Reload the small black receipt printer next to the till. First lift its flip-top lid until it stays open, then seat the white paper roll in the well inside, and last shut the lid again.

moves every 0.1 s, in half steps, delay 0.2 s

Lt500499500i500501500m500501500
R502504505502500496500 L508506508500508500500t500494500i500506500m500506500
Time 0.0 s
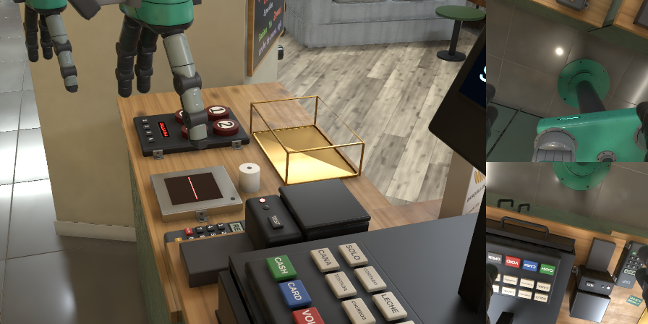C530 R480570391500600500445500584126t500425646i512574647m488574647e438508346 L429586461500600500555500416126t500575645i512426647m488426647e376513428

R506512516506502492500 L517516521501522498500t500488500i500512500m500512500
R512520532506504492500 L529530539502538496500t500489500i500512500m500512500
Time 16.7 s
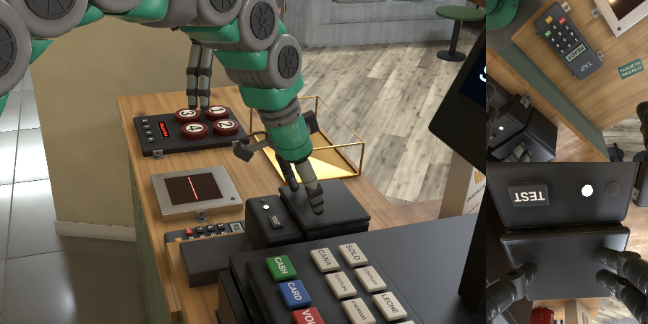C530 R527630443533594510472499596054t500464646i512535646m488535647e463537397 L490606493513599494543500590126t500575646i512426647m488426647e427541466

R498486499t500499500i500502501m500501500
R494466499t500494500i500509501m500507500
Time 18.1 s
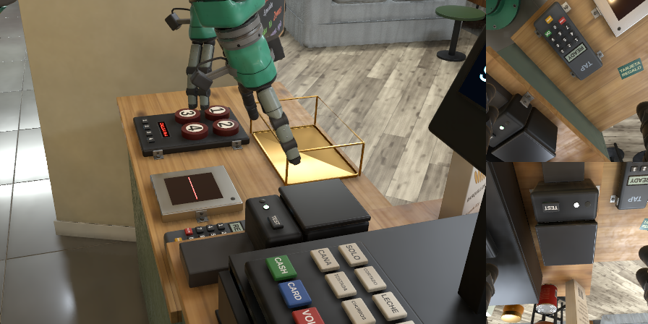C530 R513600439533594510472500596126t500425645i512574646m488574646e448523386 L490606493513599494543500590126t500575646i512426647m488426647e427541466

hold
hold
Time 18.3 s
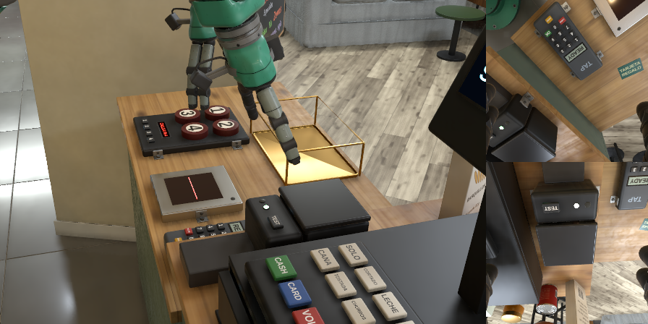C530 R513600439533594510472500596126t500425645i512574646m488574646e448523386 L490606493513599494543500590126t500575646i512426647m488426647e427541466

hold
hold
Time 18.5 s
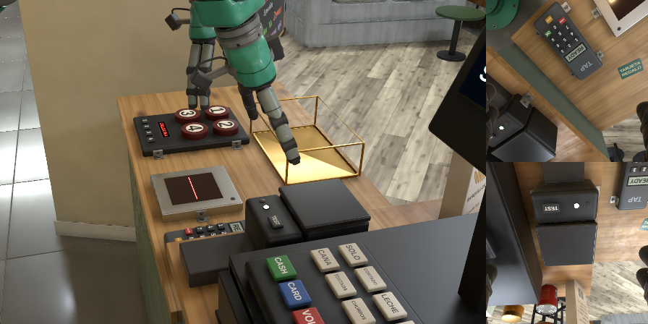C530 R513600439533594510472500596126t500425645i512574646m488574646e448523386 L490606493513599494543500590126t500575646i512426647m488426647e427541466

hold
hold
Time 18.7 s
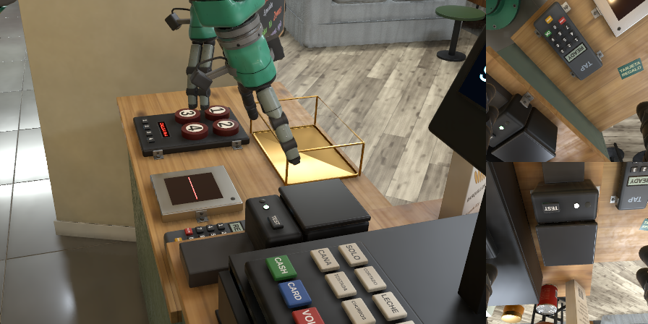C530 R513600439533594510472500596126t500425645i512574646m488574646e448523386 L490606493513599494543500590126t500575646i512426647m488426647e427541466

hold
hold
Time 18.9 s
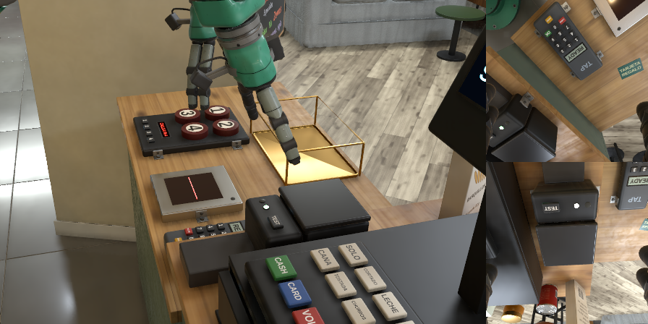C530 R513600439533594510472500596126t500425645i512574646m488574646e448523386 L490606493513599494543500590126t500575646i512426647m488426647e427541466

done
